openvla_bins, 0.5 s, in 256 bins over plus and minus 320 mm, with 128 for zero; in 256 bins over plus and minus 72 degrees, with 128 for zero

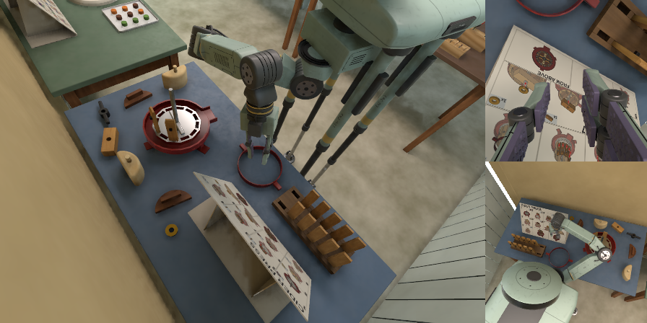R 44 -23 685, 2 69 73, 95 21 -23, 30. Base. Camera 840, 12 -49 -86

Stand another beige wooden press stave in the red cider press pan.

171 161 128 147 76 77 64 128 128 128
